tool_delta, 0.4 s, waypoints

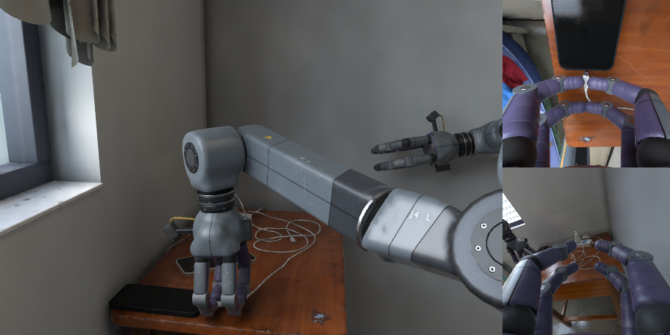R 324 206 1056, -98 18 9, 13 27 95, 29, tips 22 -25 176, 22 24 176, -22 24 176, -22 -24 176. L -41 385 658, 8 100 0, 19 -2 98, 3, tips 22 10 154, 22 -12 157, -22 -8 154, -22 7 155. Camera 1132, 0 21 98, 100 0 0

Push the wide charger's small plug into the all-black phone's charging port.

R500500500500500500501t500500500i500500500m500500500r500500500 L497500498495500500508t500505502i500497498m500494501r500507501
